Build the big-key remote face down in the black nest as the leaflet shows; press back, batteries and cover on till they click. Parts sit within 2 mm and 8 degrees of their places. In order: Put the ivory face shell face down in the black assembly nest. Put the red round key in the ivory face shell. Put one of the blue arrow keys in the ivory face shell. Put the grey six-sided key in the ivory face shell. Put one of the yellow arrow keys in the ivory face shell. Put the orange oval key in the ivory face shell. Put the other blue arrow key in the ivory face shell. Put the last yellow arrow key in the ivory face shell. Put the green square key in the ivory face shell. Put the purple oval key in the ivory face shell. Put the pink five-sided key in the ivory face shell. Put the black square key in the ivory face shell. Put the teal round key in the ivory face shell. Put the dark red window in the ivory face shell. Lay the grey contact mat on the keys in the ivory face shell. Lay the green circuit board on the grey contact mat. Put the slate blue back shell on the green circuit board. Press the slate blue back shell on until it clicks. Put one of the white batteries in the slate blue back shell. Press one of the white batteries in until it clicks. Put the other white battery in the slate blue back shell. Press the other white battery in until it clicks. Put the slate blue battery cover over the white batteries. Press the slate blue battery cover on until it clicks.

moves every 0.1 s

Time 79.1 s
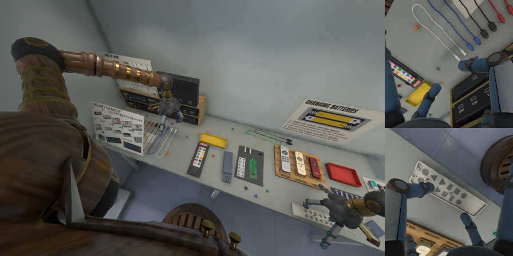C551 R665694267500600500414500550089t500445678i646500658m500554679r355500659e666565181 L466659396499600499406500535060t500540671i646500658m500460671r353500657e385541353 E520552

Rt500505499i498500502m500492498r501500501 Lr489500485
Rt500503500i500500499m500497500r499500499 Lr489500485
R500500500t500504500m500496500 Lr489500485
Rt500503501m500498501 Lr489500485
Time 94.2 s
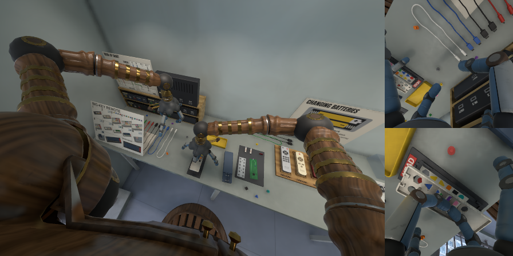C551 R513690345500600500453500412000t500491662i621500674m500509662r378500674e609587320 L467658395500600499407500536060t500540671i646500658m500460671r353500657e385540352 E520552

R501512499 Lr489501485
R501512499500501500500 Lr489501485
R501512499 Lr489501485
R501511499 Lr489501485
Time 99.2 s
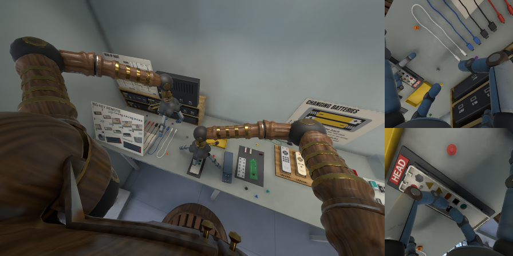C551 R513699345500600500452500412014t500483662i644500659m500516661r355500658e607593319 L467659395500600499407500535060t500540671i646500658m500460671r353500657e385540352 E520552

Lr489501485
R501497499m500502501 Lr489501485
R502492499501502500500 Lr489501485
R503487499501504500500t500498500m500502500 Lr489501485
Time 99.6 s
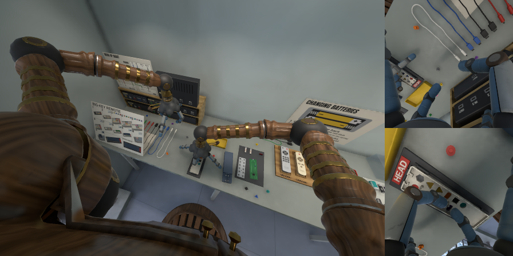C551 R514697345500600500450501413017t500482663i645500658m500518663r354500657e608592319 L467659395500600499407500536060t500540671i646500658m500460671r353500657e385540352 E520552

R505485500500506500500 Lr489501485
R507488500500508500500m500501500 Lr489501485
R509494500500512500500 Lr489501485
R510498501500516500500m500501500 Lr489501485
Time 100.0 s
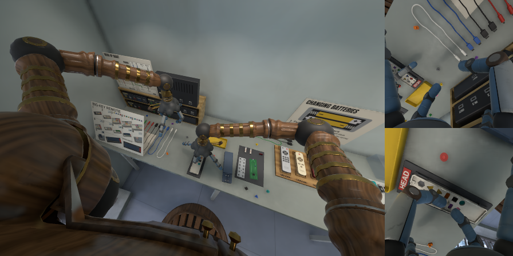C551 R517693346500600500437501422020t500480663i646500658m500519662r354500657e612591318 L467659395499600499407500536060t500540671i646500658m500460671r353500657e385540352 E520552

R512500502500517500500e508503495 Lr489501485
R513500502500516500500 Lr489501485
R514500502500516500500 Lr489501485
R515500502500517500500t500499500 Lr489501485
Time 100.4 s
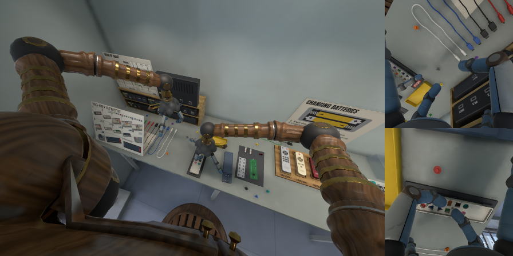C551 R522693347500600500420500441020t500480663i646500658m500520662r354500657e616593315 L467659395500600499407500536060t500540671i646500658m500460671r353500657e385540352 E520552

R516500503500517500500 Lr489501485
R518500504500516500500 Lr489501485
R519500504500516500500 Lr489500485
R520500504500516500500t500499500m500501500e512502492 Lr489500485
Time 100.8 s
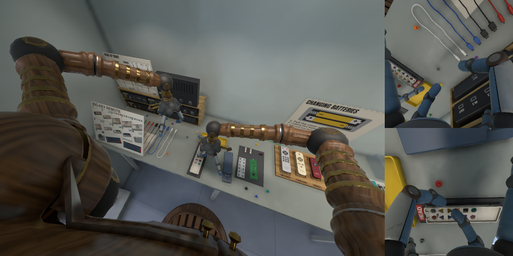C551 R530693349500600500407500463021t500479663i646500658m500520662r354500657e622595310 L467659395500600499407500536060t500540671i646500658m500460671r353500657e385540352 E520552

R521500505500516500500e512501492 Lr489500485
R522500505500516499500e512502490 Lr489501485
R521501505500514499500 Lr489501485
R518501504500511500500 Lr488501485
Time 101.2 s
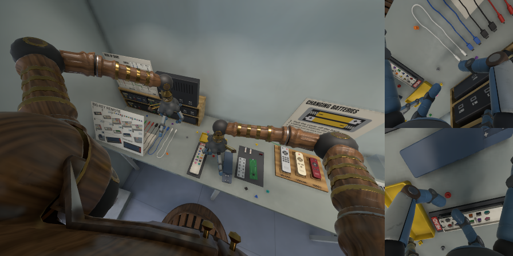C551 R539694352501600500401501485023t500478663i646500658m500521662r354500657e627596306 L467659395499600499406500535060t500540671i646500658m500460671r353500657e385540352 E520552

R513501502500508500500 Lr489501485
R508500501500506500500 Lr489501485
R504500500 Lr489501485
Lr489501485
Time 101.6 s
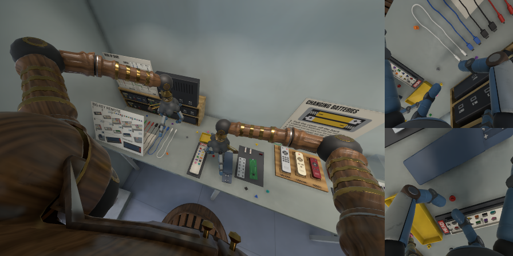C551 R542695352501600499400501492023t500478663i646500658m500521663r354500657e630597304 L467659395500600499407500536060t500540671i646500658m500460671r353500657e385540352 E520552

Lr489501485
Lr489501485
Lr489501485
Lr489501485
R500500499 Lr489501485
R499501499 Lr489501485
R499504499t500501500 Lr489501485
R498506498501500500500 Lr489500485
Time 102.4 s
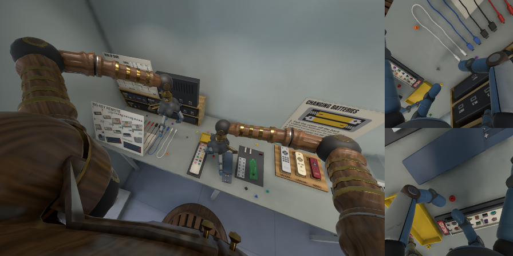C551 R542696352501600499400501492023t500478663i646500658m500521663r354500657e629598304 L467659395499600499407500536060t500540671i646500658m500460671r353500657e385540352 E520552

R497507498m500499500 Lr489500485
R497508498t500503498i498500502m500496498r502500502 Lr489500485
R497509497t500501500i500500499m500500501r501500500 Lr489501485
R497508497t500502499i499500501m500498499r501500501 Lr489501485
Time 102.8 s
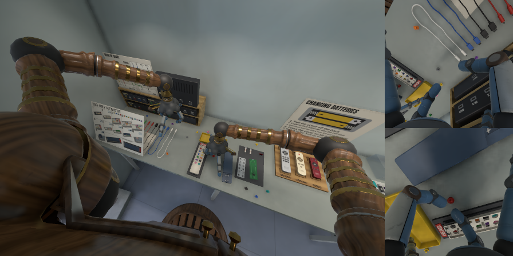C551 R540699352501600500400501492019t500481662i645500659m500519662r355500659e628600304 L467659395499600499406500535060t500540671i646500658m500460671r353500657e385540352 E520552

R498506498t500500501i501500499m500500501r499500499 Lr489501485
R499504499t500501500i501500500m500498499 Lr489501485
R500503498t500500501i501500499m500500501 Lr489501485
Rr497500497 Lr489501485
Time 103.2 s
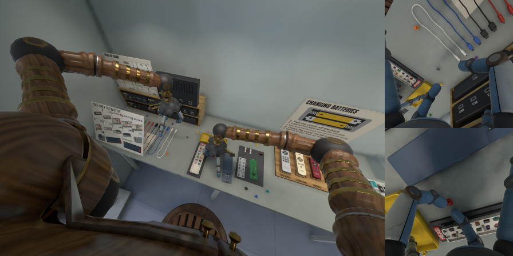C551 R539702352501600500400501492017t500481663i646500658m500519662r356500660e627602304 L467659395499600499406500535060t500540671i646500658m500460671r353500657e385540352 E520552

R500500499 Lr489501485
Ri503500497 Lr489501485
Lr489501485
R501499499 Lr489501485
Lr489501485
Lr489501485
Lr489501485
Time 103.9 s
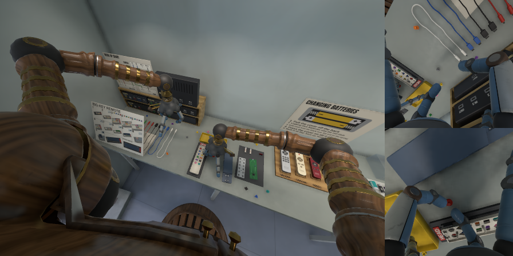C551 R539702352501600500400501492018t500481663i644500660m500519663r356500660e627602304 L467659395499600499407500536060t500540671i646500658m500460671r353500657e385540352 E520552

R500501499500500501500 Lr489501485
R501502499 Lr489501485
R501503499 Lr489501485
R500503499e499500501 Lr489501485
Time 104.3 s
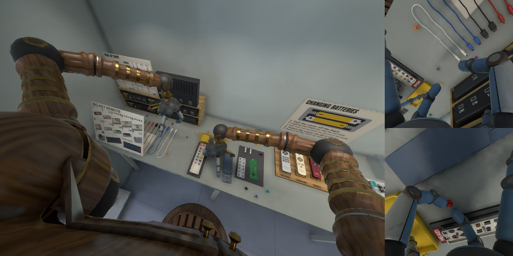C551 R539703352500600500400500492018t500481663i644500660m500519663r356500660e627602304 L467659395499600499407500536060t500540671i646500658m500460671r353500657e385540352 E520552

R500502499e499499502 Lr489501485
R501501499 Lr489501485
Lr489501485
Rt500502500i502500498m500498500r498500498 Lr489500485
Rt500505500m500495500 Lr489500485
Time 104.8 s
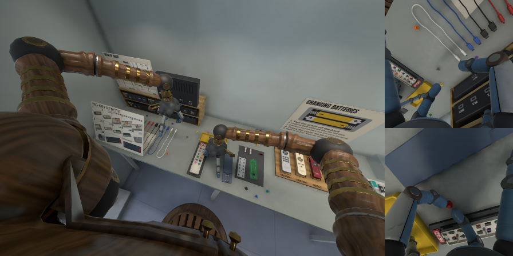C551 R539703352500600500400500492017t500482663i643500660m500518663r357500660e627602304 L467658395499600499407500536060t500540671i646500658m500460671r353500657e385540352 E520552

R500500499t500505500m500495500 Lr489500485
Rt500505500i503500497m500495500r497500497 Lr489501485
Rt500505500m500495500 Lr489501485
Rt500505500m500495500 Lr489501485
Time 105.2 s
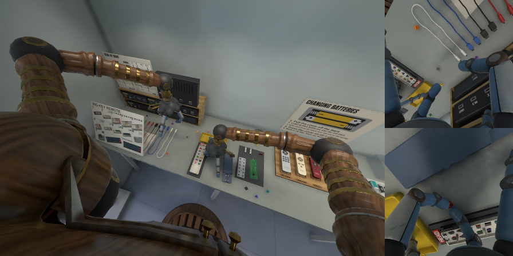C551 R539703352500600500400500492004t500488663i642500661m500513663r358500661e627602304 L467658395499600499407500535060t500540671i646500658m500460671r353500657e385540352 E520552

Rt500505500m500494500 Lr489501485
Rt500501499m500498498 Lr489501485
Rt500502497i501500499m500495495r499500499 Lr489501485
Rt500503496i497500503m500495494r503500502 Lr489501485
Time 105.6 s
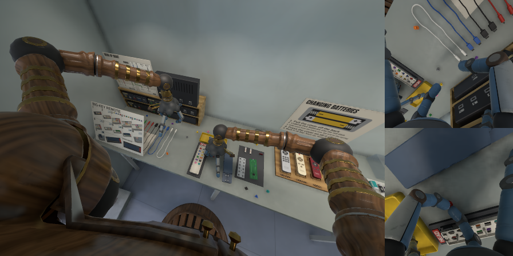C551 R539703352500600500400500492001t500490663i641500662m500511662r359500662e627602304 L467658395499600499407500535060t500540671i646500658m500460671r353500657e385540352 E520552

Rt500504497i494500505m500494496r506500504 Lr489501485
Ri494500505m500495498r505500504 Lr489501485
Ri494500504r502500502 Lr489501485
Ri496500503 Lr489501485
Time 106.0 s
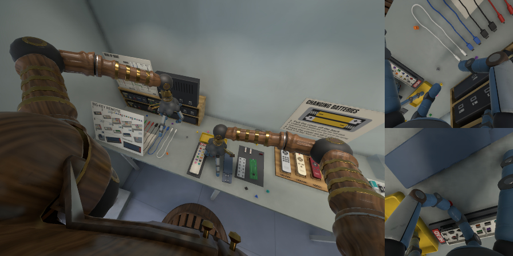C551 R539703352500600500400500492001t500490663i634500668m500510663r367500668e627602304 L467658395499600499407500536060t500540671i646500658m500460671r353500657e385540352 E520552

Lr489501485
Ri495500503r501500500 Lr489501485
Ri498500502r501500501 Lr489501485
Rr503500502 Lr489501485
Ri497500502r505500503 Lr489501485
R501500499i497500501r502500501 Lr489501485
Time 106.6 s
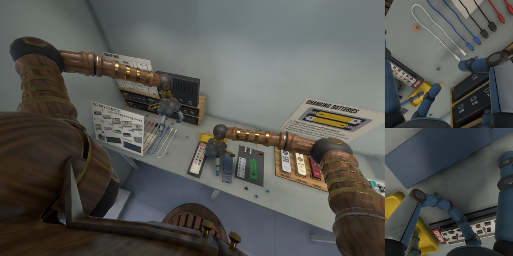C551 R539703352500600500400500492001t500490663i631500670m500510663r369500670e627602304 L467658395499600499407500536060t500540671i646500658m500460671r353500657e385540352 E520552

R501499499i498500501r502500501 Lr489501485
R501497499t500504497i498500501r504500502 Lr489501485
R501494499i495500502 Lr489500485
R500492499i496500502r504500502 Lr489500485
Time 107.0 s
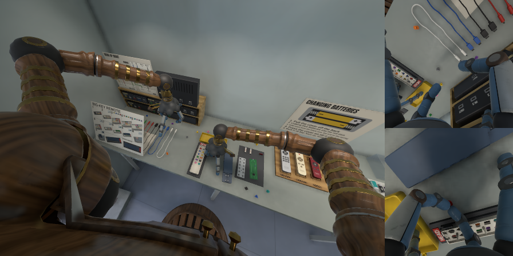C551 R539702352500600500400500492001t500490663i627500672m500510663r373500672e627601304 L467658395500600499407500536060t500540671i646500658m500460671r353500657e385540352 E520552

R500491499i496500502r505500502 Lr489500485
R500490499i497500502r505500502 Lr489501485
R501491499 Lr489501485
R501493499 Lr489501485
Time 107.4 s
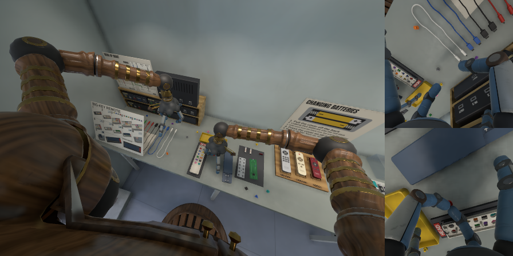C551 R539698352500600500400500492001t500490663i622500674m500510663r379500674e628599304 L467658395499600499406500535060t500540671i646500658m500460671r353500657e385540352 E520552

R501494499 Lr489501485
R500495498 Lr489501485
Lr489501485
Lr489501485
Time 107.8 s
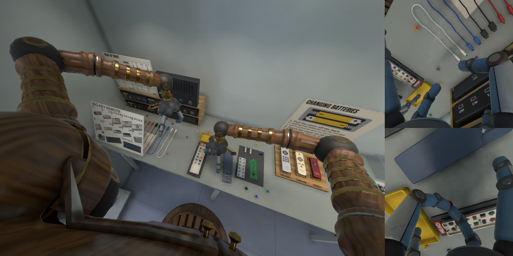C551 R539696351500600500400500492001t500490663i621500675m500510663r379500674e628599304 L467658395499600499407500536060t500540671i646500658m500460671r353500657e385540352 E520552

Lr489501485
Lr489501485
Lr489501485
R499498500500497500500 Lr489501485
R497496501500494500500 Lr489501485
R495494503500491500500 Lr489501485
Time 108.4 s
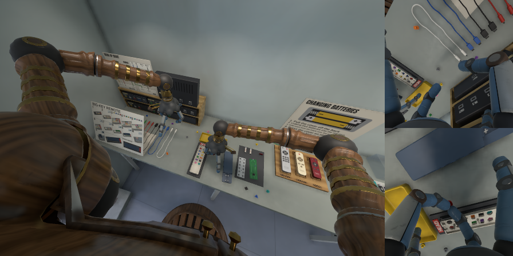C551 R538695352500600500401500485001t500490663i621500675m500510663r379500674e628598305 L467658395499600499407500536060t500540671i646500658m500460671r353500657e385540352 E520552

R494493504500488500500e494491508 Lr489501485
R492494505500486501500e492490510 Lr489501485
R490495506500485501500 Lr489501485
R488497506501485500500 Lr489501485
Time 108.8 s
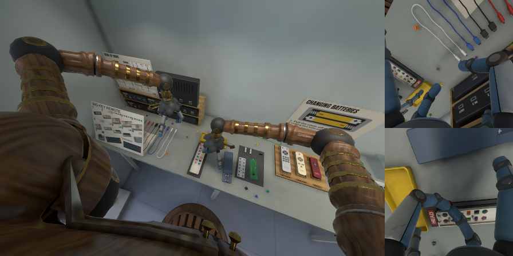C551 R534693355499600500407499464001t500490663i621500675m500510663r379500674e625594309 L467658395500600499407500536060t500540671i646500658m500460671r353500657e385540352 E520552

R487498507501485500500 Lr489500485
R486499508500484500500 Lr488500485
R486499509500484500500 Lr489500485
R485500509501485500500 Lr489501485
